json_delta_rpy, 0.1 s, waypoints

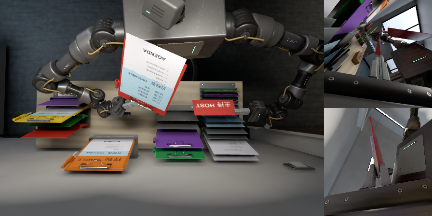R 324 -182 1191, -9 77 63, -72 38 -57, 12. L 393 300 1075, -6 -100 5, -62 8 78, 0. Base. Camera 390 -56 2106, -4 -1 -100, 6 100 -1

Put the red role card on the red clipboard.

{"right": {"position": {"x": -0.4, "y": -0.2, "z": 1.0}, "rotation": {"roll": 0.4, "pitch": 0.3, "yaw": 0.0}, "grip": 0.00}, "left": {"position": {"x": 22.3, "y": -49.6, "z": 38.8}, "rotation": {"roll": -0.7, "pitch": 22.7, "yaw": 0.1}}, "base": {"forward": -0.2, "left": 0.0, "turn_left": -0.1}}
